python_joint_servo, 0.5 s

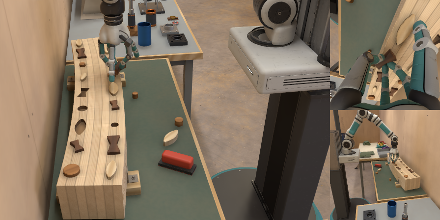R joints 9 25 109 -1 46 23, 555 -77 199, -1 -1 -100, 86 -51 0, 12, tips 0 -15 146, 93 -30 143, 7 12 146, -7 12 146, -90 -29 145. Torso joints 695. Base. Camera 580 1144 826, -13 -82 -56, -99 15 0
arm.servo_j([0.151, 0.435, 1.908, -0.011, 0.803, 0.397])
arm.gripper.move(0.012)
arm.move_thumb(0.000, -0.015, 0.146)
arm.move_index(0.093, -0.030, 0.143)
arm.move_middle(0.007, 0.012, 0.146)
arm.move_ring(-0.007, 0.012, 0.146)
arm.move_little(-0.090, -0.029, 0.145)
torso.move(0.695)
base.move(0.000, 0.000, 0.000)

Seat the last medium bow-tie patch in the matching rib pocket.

arm.servo_j([0.020, 0.642, 1.578, 0.002, 0.919, 0.220])
arm.gripper.move(0.000)
arm.move_thumb(0.000, 0.003, 0.136)
arm.move_index(0.091, -0.030, 0.145)
arm.move_middle(0.007, -0.002, 0.139)
arm.move_ring(-0.007, -0.003, 0.139)
